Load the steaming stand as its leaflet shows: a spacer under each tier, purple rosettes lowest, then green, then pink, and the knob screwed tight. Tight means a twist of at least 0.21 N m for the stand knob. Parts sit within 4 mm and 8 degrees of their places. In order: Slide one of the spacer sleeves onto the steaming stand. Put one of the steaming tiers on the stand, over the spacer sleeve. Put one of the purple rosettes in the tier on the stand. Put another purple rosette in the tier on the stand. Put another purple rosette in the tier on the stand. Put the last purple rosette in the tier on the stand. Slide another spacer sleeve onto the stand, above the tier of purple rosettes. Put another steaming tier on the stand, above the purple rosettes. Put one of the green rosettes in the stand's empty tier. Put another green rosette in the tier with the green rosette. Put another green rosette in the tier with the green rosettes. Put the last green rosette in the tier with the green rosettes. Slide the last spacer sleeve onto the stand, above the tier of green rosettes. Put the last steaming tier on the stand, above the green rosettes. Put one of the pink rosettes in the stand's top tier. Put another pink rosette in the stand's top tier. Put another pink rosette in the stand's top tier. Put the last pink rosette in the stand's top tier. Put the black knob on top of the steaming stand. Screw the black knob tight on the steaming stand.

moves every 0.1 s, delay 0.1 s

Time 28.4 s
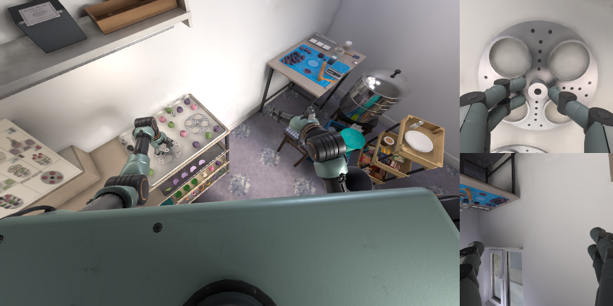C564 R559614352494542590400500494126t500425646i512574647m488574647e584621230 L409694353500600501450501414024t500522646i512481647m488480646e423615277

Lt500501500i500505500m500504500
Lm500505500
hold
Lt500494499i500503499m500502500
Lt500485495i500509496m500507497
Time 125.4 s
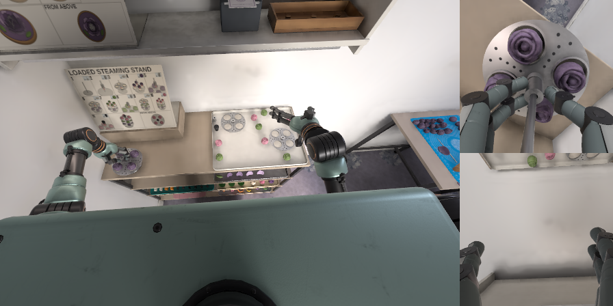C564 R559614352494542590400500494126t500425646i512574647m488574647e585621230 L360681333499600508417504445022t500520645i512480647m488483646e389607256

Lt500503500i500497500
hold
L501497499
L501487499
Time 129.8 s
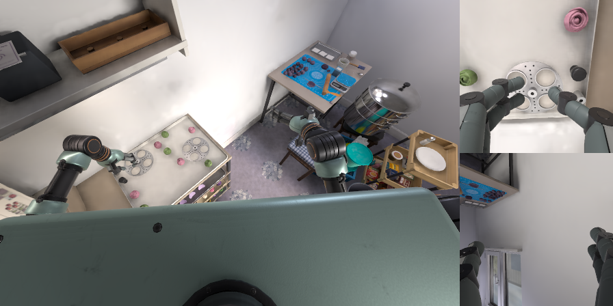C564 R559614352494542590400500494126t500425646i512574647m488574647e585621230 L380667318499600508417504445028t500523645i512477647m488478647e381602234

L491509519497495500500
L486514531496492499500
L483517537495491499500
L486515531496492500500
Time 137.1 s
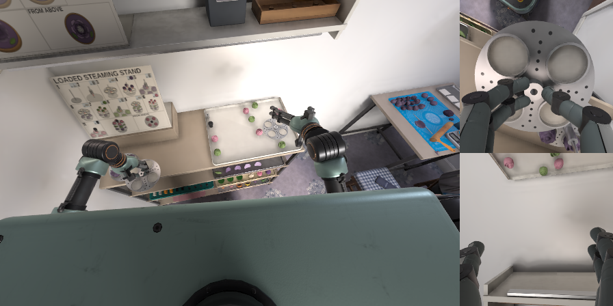C564 R559613353494542590400500494126t500425646i512574647m488574647e585621231 L397667308500600500416500445013t500515644i512484646m488486645e389608229

hold
L500486499
L498474499500501500500
L488466504500504500500
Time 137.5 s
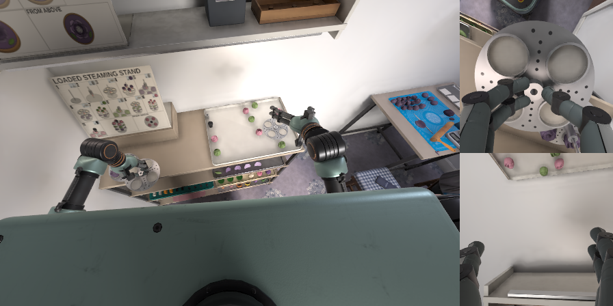C564 R559614352494542590400500494126t500425646i512574647m488574647e585621230 L397662308500600500416500446013t500515644i512484645m488486645e385606229

L478466510500507500500
L465470516500510500500
L455476520500513500500
L451479522500515500500
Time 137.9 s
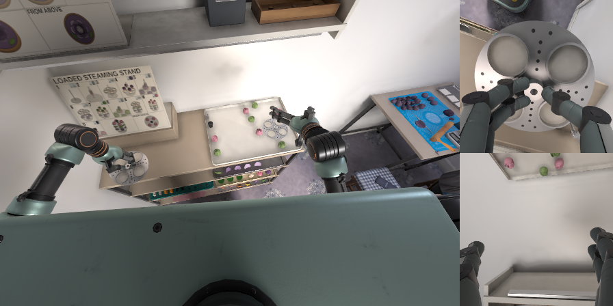C564 R559614352494542590400500494126t500425646i512574647m488574647e585621230 L384651314500600500410500457013t500515644i512484646m488486645e374594235

L450481522500515500500
L453488520500514500500
L456497519500513501500
L472510513501509501500
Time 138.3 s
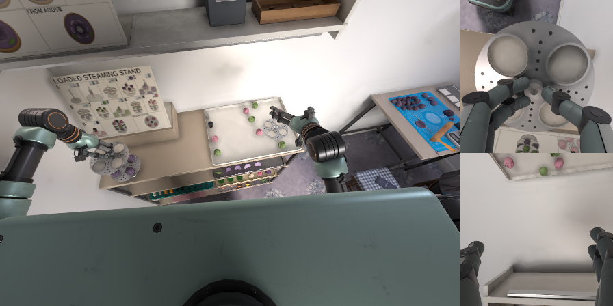C564 R559613352494542590400500494126t500425646i512574647m488574647e585621230 L364646324501600500403501476013t500515644i512484645m488486645e373592245

L487518506
L498515500500501501500
hold
hold
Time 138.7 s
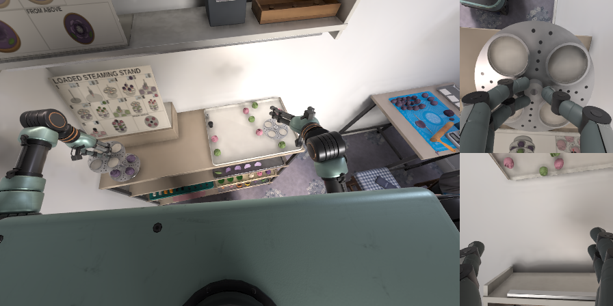C564 R559614352494542590400500494126t500425646i512574647m488574647e585621230 L360652325500600500402500480013t500515644i512484645m488486645e376595247

hold
L500499499500498500500
L498501500500496499500
L498502500500495499500
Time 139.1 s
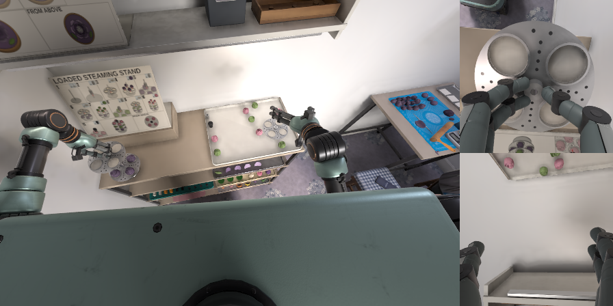C564 R559614352494542590400500494126t500425646i512574647m488574647e585621230 L360653326501600500403500477013t500515644i512484645m488486645e376595248

L499502500499496499500
L500501499499497499500
hold
hold
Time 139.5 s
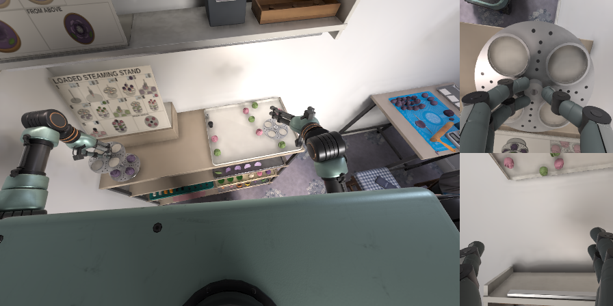C564 R559614352494542590400500494126t500425646i512574647m488574647e585621230 L359654326502600499404502473013t500515644i512484645m488486645e377596249

hold
hold
L501500499t500482492i500517492m500512496
L501502499
L501504499
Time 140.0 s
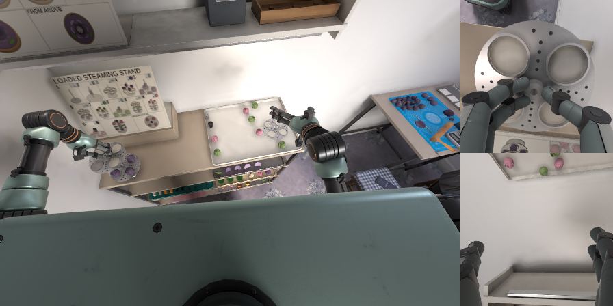C564 R559614352494542590400500494126t500425646i512574647m488574647e585621230 L359655326502600499404502473013t500515644i512484645m488486645e377596249

L501503499
L501501499
hold
hold
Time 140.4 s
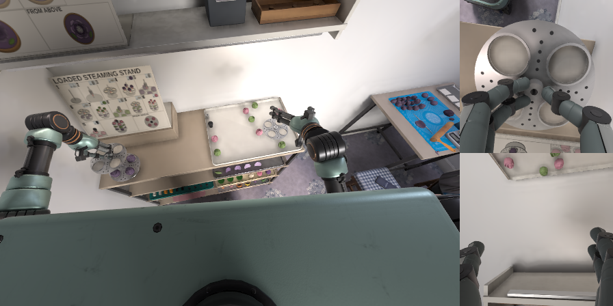C564 R559614352494542590400500494126t500425646i512574647m488574647e585621230 L359656326502600499404502473013t500515644i512484645m488486645e378597249

L501508498
L501517498
L501524499
L501523500
